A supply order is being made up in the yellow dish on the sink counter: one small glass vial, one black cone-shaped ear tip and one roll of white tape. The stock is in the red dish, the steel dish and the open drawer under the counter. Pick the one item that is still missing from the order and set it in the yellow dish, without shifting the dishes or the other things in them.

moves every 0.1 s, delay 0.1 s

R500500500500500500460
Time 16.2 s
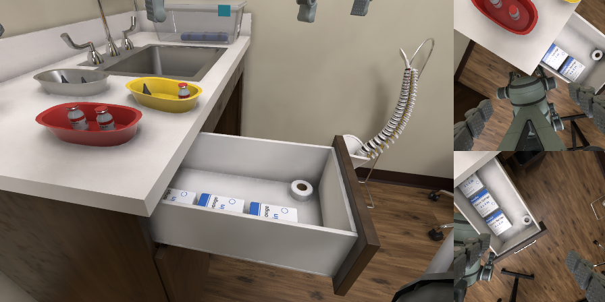C537 R541513354500600500584500554116e599472296 L468509308500600500584500554116e407486263

R498511499502504500460
R494527497506511500460
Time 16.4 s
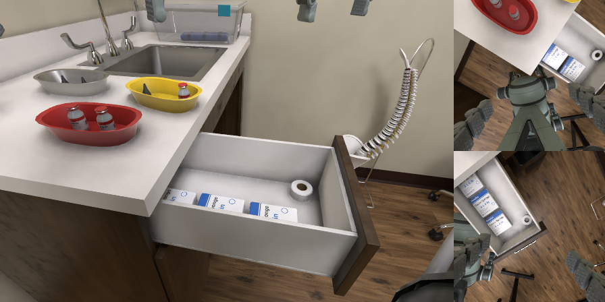C537 R540515354500600502585499552116e600473295 L468509308500600500584500554116e407486263

R490540495509517500500
R488546495510521500500
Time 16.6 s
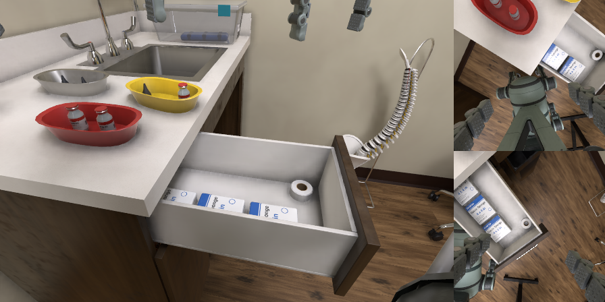C537 R538523353501600508591495541110e602474294 L468509308500600500584500554116e407486263

R488549495511522501460
R488551494512523501460
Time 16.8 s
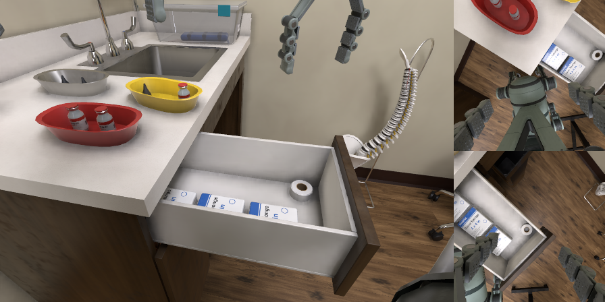C537 R536534352503599516597493524084e603474292 L468509308500600500584500554116e407486263

R486552494512523501460
R484552495511523501460e482490514
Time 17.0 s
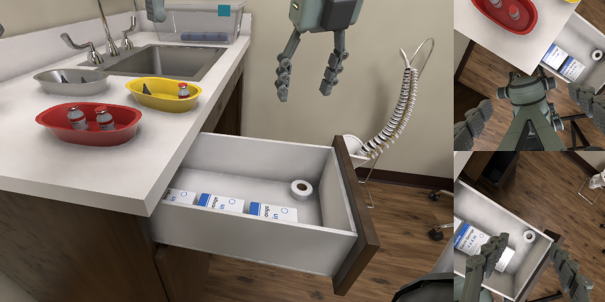C537 R533546351507597524599492506055e600471292 L468509308500600500584500554116e407486263

R487551494511523501470e481498526
R491551491512523501500e477500531
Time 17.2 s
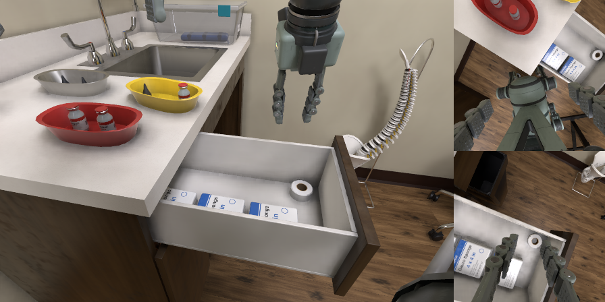C537 R530557350512594531599492487026e595470298 L468509308500600500584500554116e407486263

R497551487512523501500e477505534
R505551484512523501500e479515539
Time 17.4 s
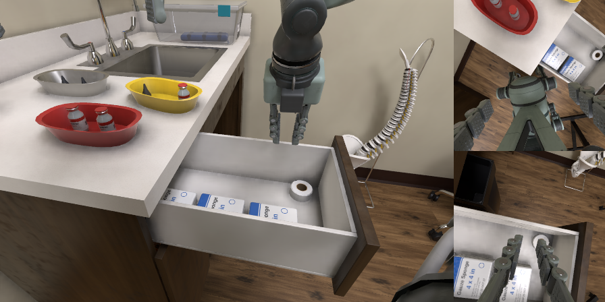C537 R529569347518591537595494469025e589470305 L468509308500600500584500554116e407486263

R513546489510520501500e485521537
R517539497507515501500e490520528
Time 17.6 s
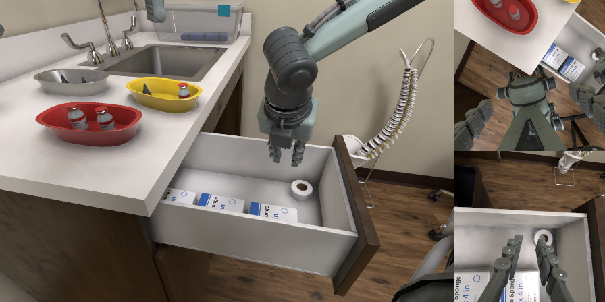C537 R532579344524588541589497455025e585475314 L468509308500600500584500554116e407486263

R516530503504509501500
R513522508502504501500
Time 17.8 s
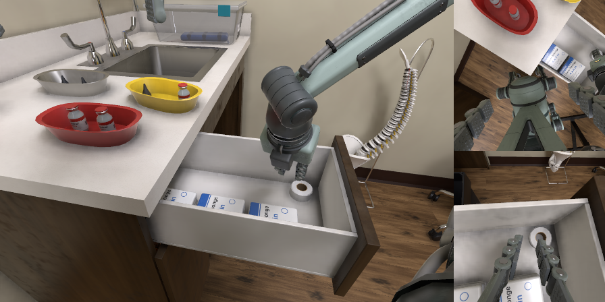C537 R535586345527587542585499448025e584478318 L468509308500600500584500554116e407486263

R507512508
R503504503500500500500
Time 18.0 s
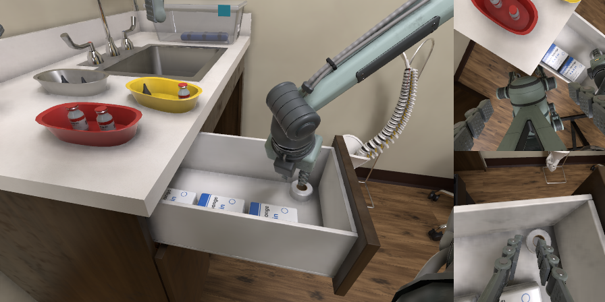C537 R537589346526587543585500447025e585481319 L468509308500600500584500554116e406486263

hold
R500500500
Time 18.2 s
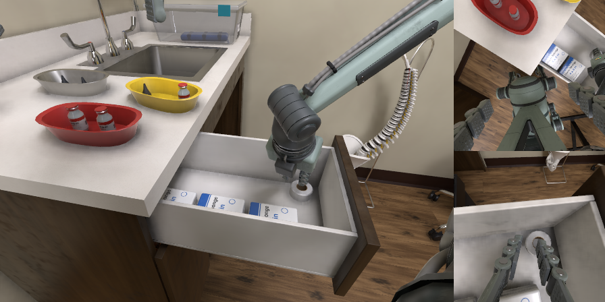C537 R537589346526587543585500447025e585481319 L468509308500600500584500554116e407486263

hold
R501504502
R504511504
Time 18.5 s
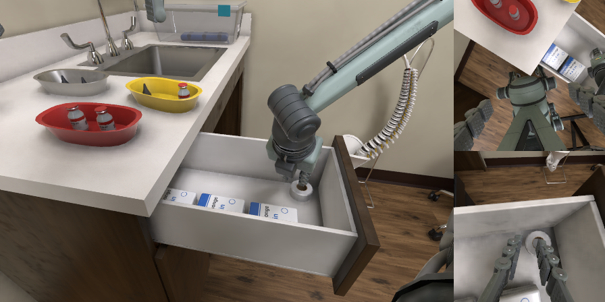C537 R537590347526587543585500447025e585481320 L468509308500600500584500554116e407486263

R505515506
R505514506
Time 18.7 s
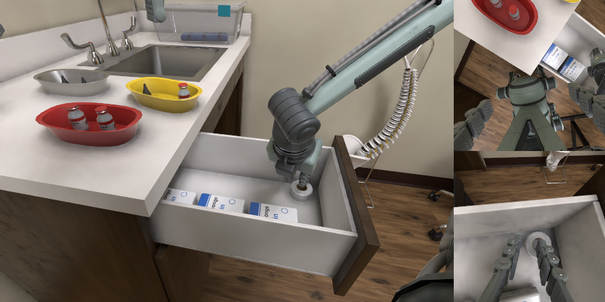C537 R538593348527587542585500447025e585483321 L468509308500600500584500554116e407486263

R503508504
R502503501
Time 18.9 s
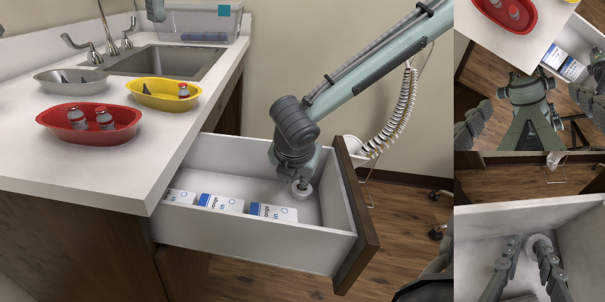C537 R539595349527587542585500447025e586485322 L468509308500600500584500554116e407486263

hold
R500500500500500500483
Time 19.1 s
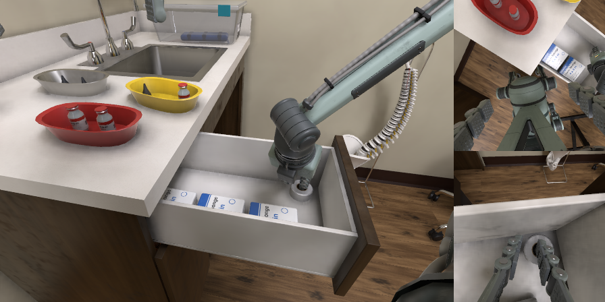C537 R540596349527587542585500447025e586485322 L468509308500600500584500554116e407486263

hold
hold
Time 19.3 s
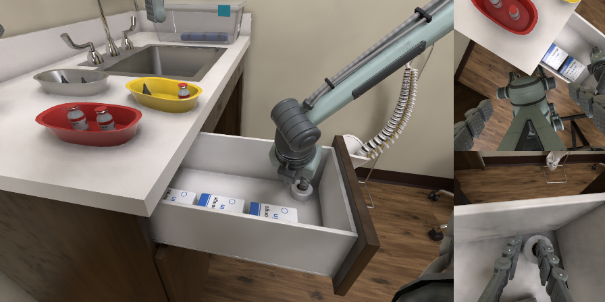C537 R539595349527587542585500447025e586485322 L468509308500600500584500554116e407486263

hold
hold
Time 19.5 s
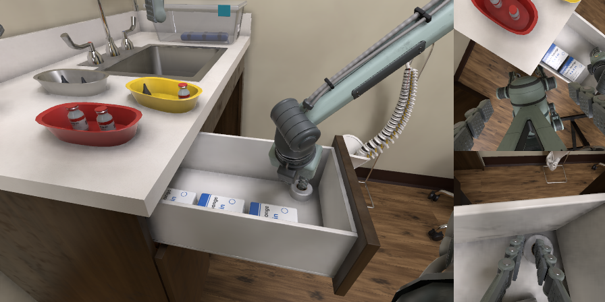C537 R539595349527586543585500447016e586485322 L468509308500600500584500554116e407486263

R500501500
hold
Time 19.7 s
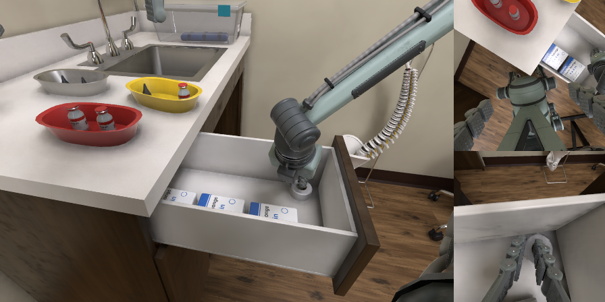C537 R539595349527586543585500447014e586485322 L468509308500600500584500554116e407486263

R498495498
R495487496
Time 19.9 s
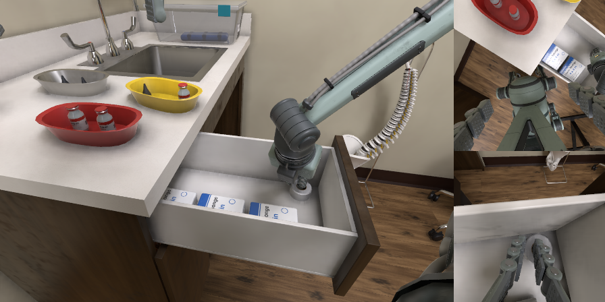C537 R539595349527586543585500447014e585484322 L468509308500600500584500554116e407486263

R491479495e498485490
R489473496e496482488
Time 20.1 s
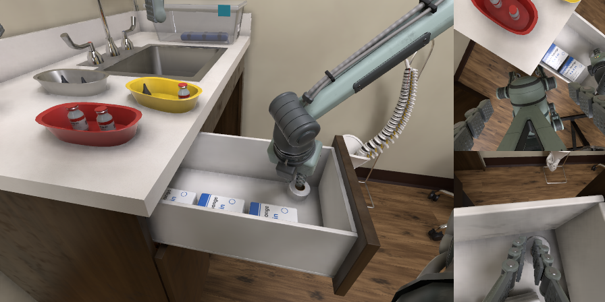C537 R537590348527587543585500447011e585481320 L468509308500600500584500554116e407486263

R488473496
R490478497
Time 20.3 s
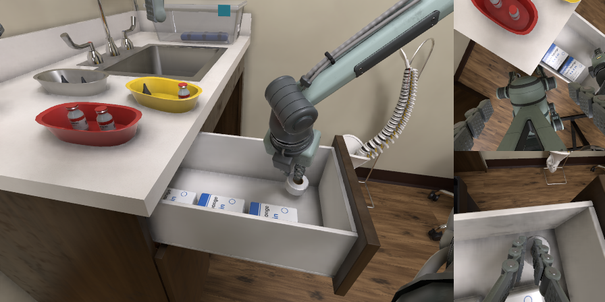C537 R535584347526587543585500447011e585477317 L468509308500600500584500554116e407486263

R494486498
hold
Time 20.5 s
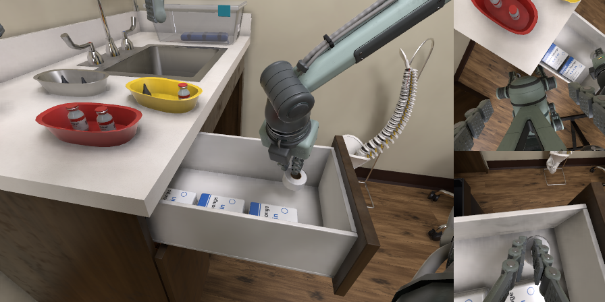C537 R533580346527587542585500447011e584476316 L468509308500600500584500554116e407486263

R500499500
hold
